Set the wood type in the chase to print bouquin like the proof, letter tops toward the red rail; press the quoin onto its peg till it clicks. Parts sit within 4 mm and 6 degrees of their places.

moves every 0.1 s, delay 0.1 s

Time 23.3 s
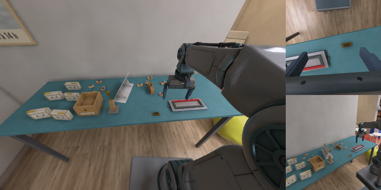C543 R542593341500600501400500503110e538523253 E502543

hold
R500498500
R500493500e500493500
R500486500e500485500
R500480500e500480500
R500475500e500479499
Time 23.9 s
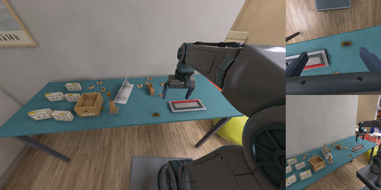C543 R542593341500600501400500503110e538524253 E502543

R500473500e500479499
R500476500e500479500
R500480500e500479500
R500481500e500479500
R500480500e500479500
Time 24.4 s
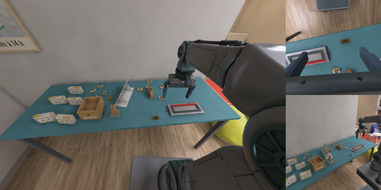C543 R542591341500600501400500503110e538525253 E502543

R500479500e500479500
R500480500e500479500
R500479500e500479500
R500479500e500479500
R501480500e500479500
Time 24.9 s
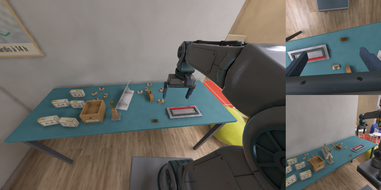C543 R542591341500600501400500503110e538525253 E502543

R501485500e500479501
R500491500e500485501
hold
hold
R500500500
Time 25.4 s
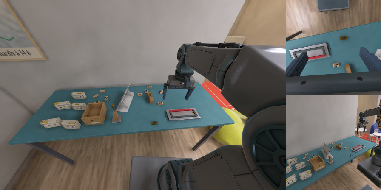C543 R542593341500600501400500503110e538523253 E502543

hold
hold
B502500503
B509500510
B519500521
B530501533
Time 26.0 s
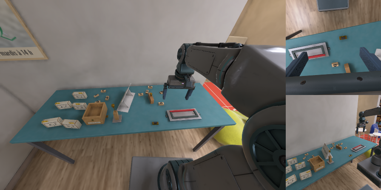C543 R542593341500600501400500503110e538523253 E502543

B539502545
R499500501 B547502553
B554503559
B561504566
B565504572
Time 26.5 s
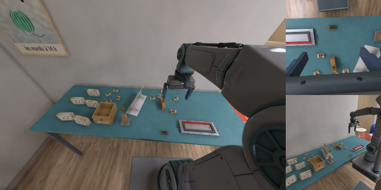C543 R542593341500600501400499503110e538523250 E502543

R499500501 B568505573
B569505575
B569505575
B567505572
B564504569
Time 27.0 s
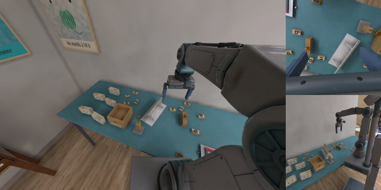C543 R542593341500600501400500503110e538523249 E502543

B559504564
B553503557
B545503550
B537502539
B528502529
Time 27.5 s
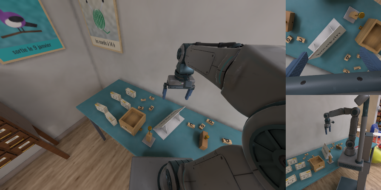C543 R542593341500600500400500503110e538523251 E502543

B518501517
R501500499 B507501507
hold
R501499498
hold
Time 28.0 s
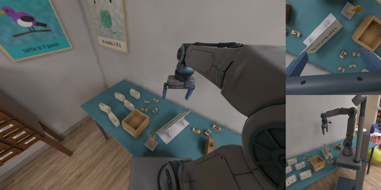C543 R542593341500600501400500503110e538523254 E502543

hold
hold
hold
hold
hold
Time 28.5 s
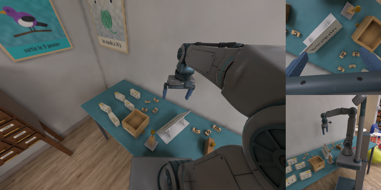C543 R542593341500600501400500503110e538523253 E502543

hold
B500500500 E499501
E489516
E472542
E456567
E449576
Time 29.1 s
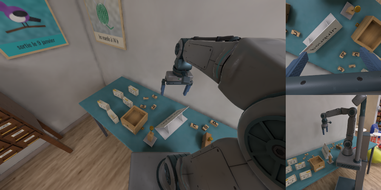C547 R537592343500600501400500499110e537522255 E499546

E458563
hold
hold
hold
hold
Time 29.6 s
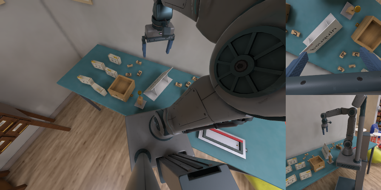C563 R515586352499600501402500480110e532517266 E488563

hold
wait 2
R499498502500501500466
R497498507
R493509517500503500500
R489523528500506500500
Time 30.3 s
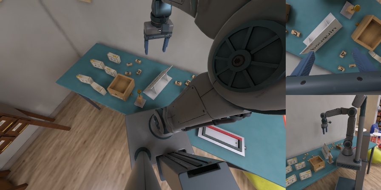C563 R514585354499600501402500480076e531516268 E488563

R487536539500509500500
R486544545500510500500
R485548547501511500500
R484549547501511500500
R484549548501511500500
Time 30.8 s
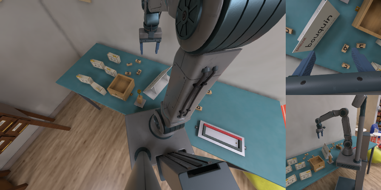C564 R507605373500600500400500496076e524518292 E488563

R484550549501510500500
R484551549501510501500
R483551548501511501500
R482551548501511500500
R482552549501511500500
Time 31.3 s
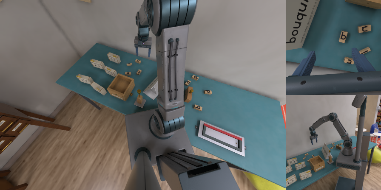C564 R498631399500600500401500516076e513531323 E488563

R482550550501511500500
R483548550501511500500
R483549549501510501500
R484550548501510501500
R487547543501509500500
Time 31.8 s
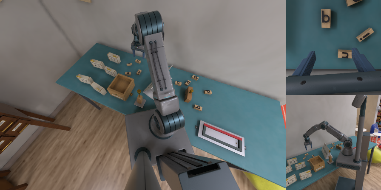C564 R489658425500600500406500535076e504558349 E488563

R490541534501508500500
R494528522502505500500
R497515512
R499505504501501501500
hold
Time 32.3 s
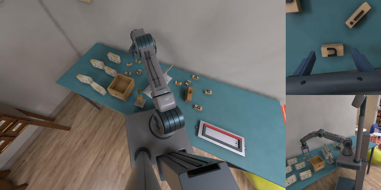C564 R484677440500600501411500545076e501583361 E488563

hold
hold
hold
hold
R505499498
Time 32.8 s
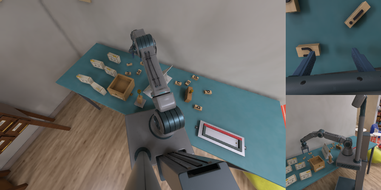C564 R484677440500600501411499546076e501583361 E488563

R512498495
R524498490
R532499486500501499500
R528500487
R518500491
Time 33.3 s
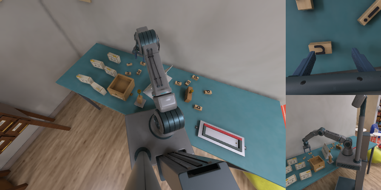C564 R493677437500600501411500546076e505576359 E488563

R508501496
hold
hold
hold
R502506500
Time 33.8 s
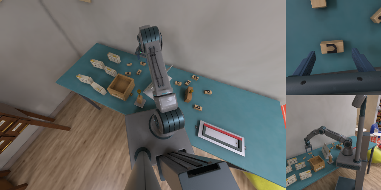C564 R498677434500600501412500547076e507573359 E488563

R503513500500501501500
R502516500
R501515499
R501512499
R501508500
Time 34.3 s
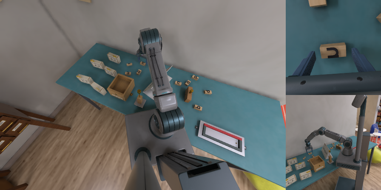C564 R499684434500600501412499547076e507576360 E488563

R501503500
hold
R500500500
R500500500500500500469
R500500500
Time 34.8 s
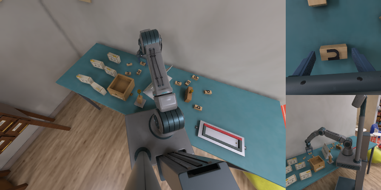C564 R499685434500600501412499547076e507577361 E488563

hold
hold
R500499500
R500491500
R500482500
R500472500
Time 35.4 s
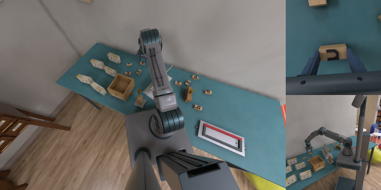C564 R499683434500600501412499547055e507576360 E488563

R501468500
R501477500
hold
R500500500
hold
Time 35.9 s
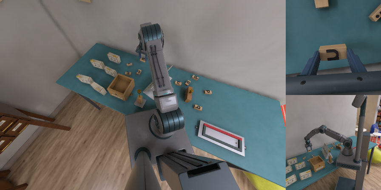C564 R499672434500600501412499547055e508570358 E488563

R500499499
R503497497
R507492494500502500500
R518482485500505500500
R529473474500508500500
